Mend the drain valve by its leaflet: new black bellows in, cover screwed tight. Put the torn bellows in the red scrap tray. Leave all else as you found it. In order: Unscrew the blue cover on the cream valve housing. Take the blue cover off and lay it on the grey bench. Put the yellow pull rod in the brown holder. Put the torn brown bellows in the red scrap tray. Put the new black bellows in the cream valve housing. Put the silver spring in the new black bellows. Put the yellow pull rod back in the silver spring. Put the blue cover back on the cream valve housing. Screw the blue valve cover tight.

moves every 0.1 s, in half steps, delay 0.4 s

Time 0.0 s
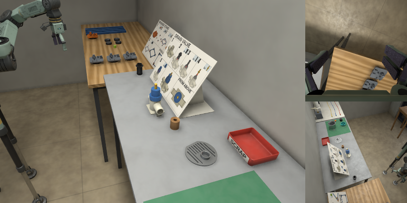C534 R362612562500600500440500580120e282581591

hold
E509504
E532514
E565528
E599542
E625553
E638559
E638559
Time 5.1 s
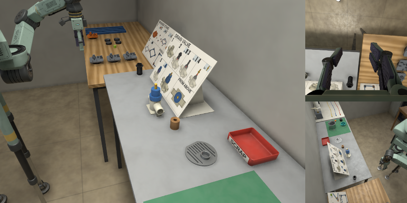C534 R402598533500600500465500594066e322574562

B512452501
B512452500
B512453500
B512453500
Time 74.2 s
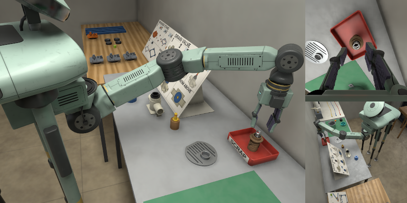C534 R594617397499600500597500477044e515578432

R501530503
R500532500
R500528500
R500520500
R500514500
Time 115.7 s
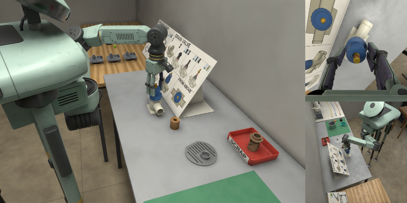C534 R502621462500600500430500428053e415574482

R500500500500384500500e499496497
R500500500500388500500e502504501
R500500500500386500500e504508505
R500500500500394500500e502500501
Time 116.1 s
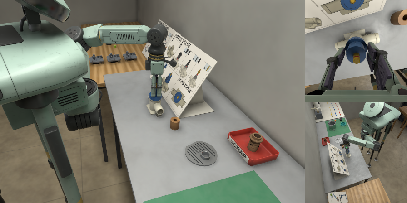C534 R502621462500600500515500401053e415574482

R500500500500412500500e499496497
R500500500500436500500e502508504
R500500500500466500500
hold
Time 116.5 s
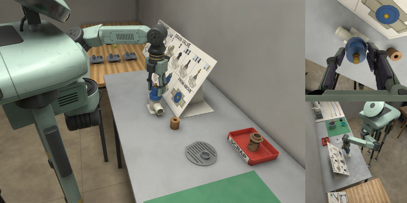C534 R502621462500600500577500437053e415575482

hold
R500500500500500500476
hold
hold
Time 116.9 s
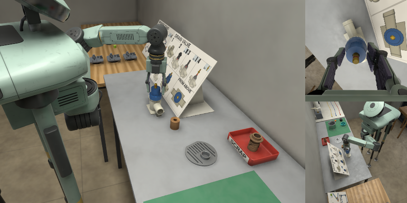C534 R502621461500600500599500489053e415575483

hold
hold
hold
R500500500500504500500
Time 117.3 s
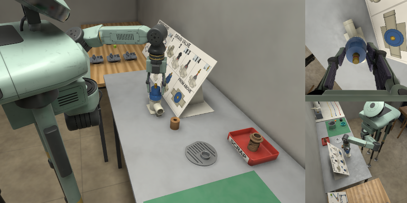C534 R502621461500600500600500491047e415575483

R500500500500524500500
R500500500500550500500
R500500500500580500500e519546522
R501500498500600500500e513532516
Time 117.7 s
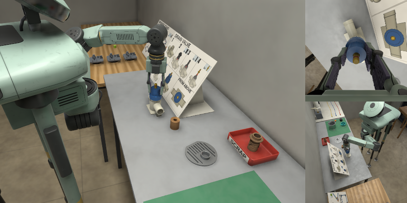C534 R502621461500600500600500491040e415575483

R501500498500610500500e511520509
R501500498500612500500e503504502
R500500500500612500500e502504501
R500500500500614500500e500502500
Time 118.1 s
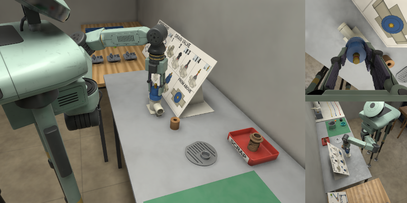C534 R502621462500600500586500450040e417581485

R500500500500616500500e499496497
R501500498500616500500e498496499
R499500497500614500500e502502501
R498500499500614500500e502502501
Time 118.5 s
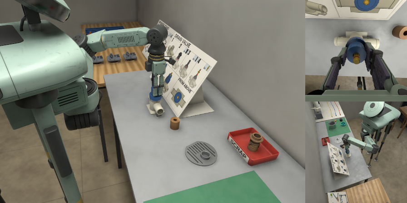C534 R502621462500600500523500403040e418583486

R498500499500614500500e498498499
R498500499500616500500e500500500
R500500500500614500500e500500500
R500500500500616500500e498496499
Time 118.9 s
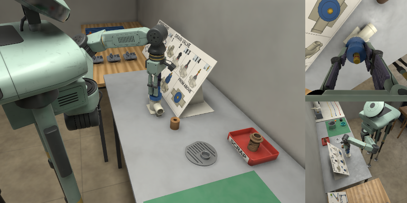C534 R502621462500600500444500417040e418583486

R500500500500612500500e498498499
R500500500500614500500e498498499
R500500500500612500500e502508504
R500500500500614500500e501504503
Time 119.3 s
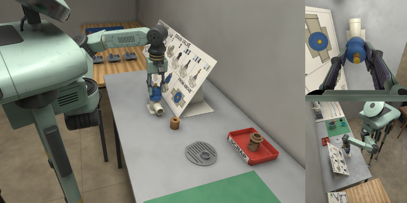C534 R502622461500600500401500486040e418583487

R500500500500614500500e497494498
R500500500500614500500e500502500
R500500500500600500500
R500500500500580500500
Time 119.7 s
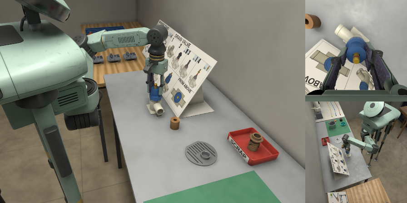C534 R502622461500600500422500563040e418583487

R500500500500548500500
hold
hold
R500500500500500500515
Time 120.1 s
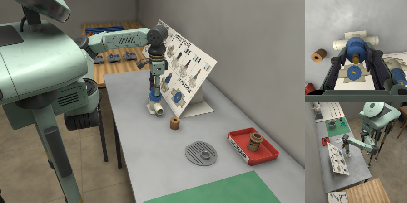C534 R502622461500600500487500599040e419585487

R500500500500500500513
hold
hold
R500500500500498500500
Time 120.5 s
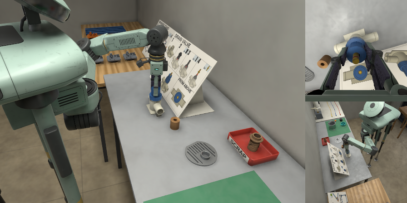C534 R502622461500600500502500600040e420589489

R500500500500480500500
R500500500500454500500e488472490
R500500500500426500500
R500498500500408500500
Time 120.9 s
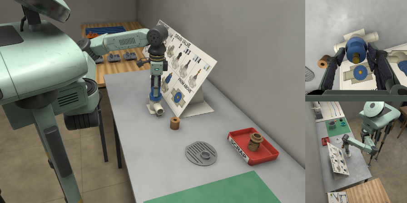C534 R502622461500600500502500600053e420589489

R500498500500398500500e479444474
R500498500501396498500
R500500500501394498500e488472485
R500500500498394499500e495494497
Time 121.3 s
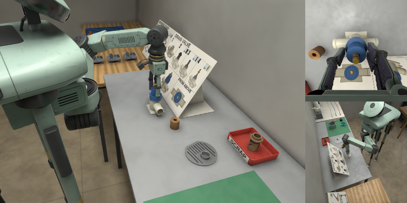C534 R502622461500600500463500593053e418584487

R502500501498396499500e500502500
R500500500500396500500e502508504
R500500500500396500500e501506503
R500500500500396500500e498496499
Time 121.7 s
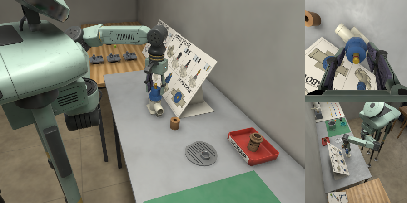C534 R502622461500600501414500551053e415574482

R500500500500394500500e500500500
R500500500500394500500e498494496
R500500500500396500500e501498498
R500500500500396500500e502508504
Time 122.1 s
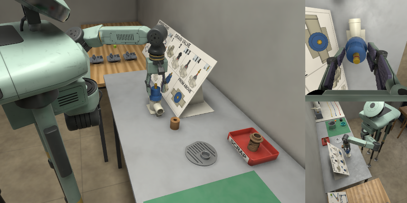C534 R502622461500600500403500477053e415575483

R500500500500394500500e502502501
R500500500500394500500e502500501
R500500500500396500500e500498500
R500500500500394500500e499496497
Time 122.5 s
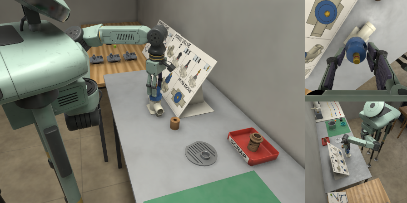C534 R502622461500600500453500411053e415574482

R500500500500394500500e500502500
R500500500500394500500e501506503
R500500500500396500500e502502501
R500500500500396500500e502502501
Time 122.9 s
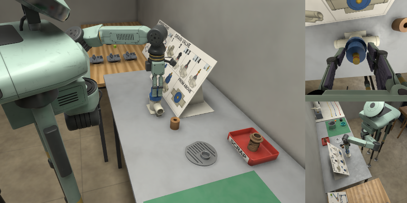C534 R502622462500600500528500404053e415575482

R500500500500410500500e500500500
R500500500500426500500e499496497
R500500500500454500500e500498500
hold
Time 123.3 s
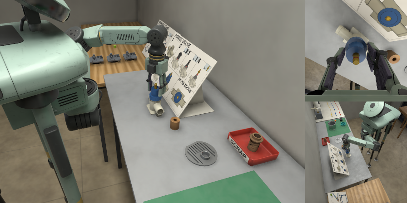C534 R502622461500600500587500450053e415575482

hold
hold
R500500500500500500476
hold
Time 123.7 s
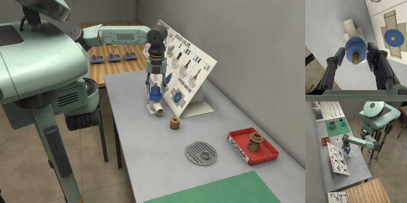C534 R502622461500600500600500493053e415575482

hold
hold
hold
hold
R500500500500502500500
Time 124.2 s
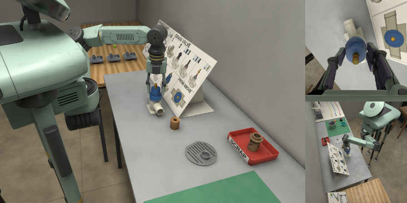C534 R502622461500600500600500493051e415575482

R500500500500522500500
R500500500500546500500
R500500500500574500500
R500500500500594500500
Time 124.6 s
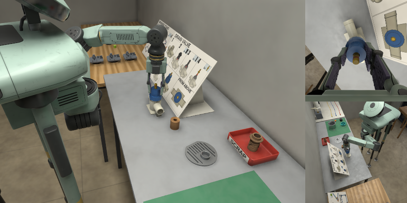C534 R502622461500600500600500493040e415575482

R500500500500604500500e511528512
R501500498500604500500e505508503
R501500498500606500500e502502501
R501500498500606500500e501496498
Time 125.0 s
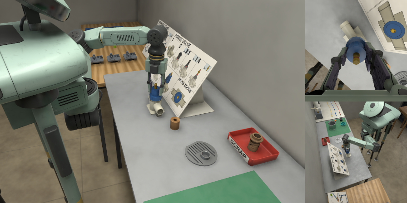C534 R502622461500600500593500464040e416579485

R501500498500606500500e502502501
R501500498500604500500e500498500
R501500498500606500500e500500500
R501500498500604500500e500500500
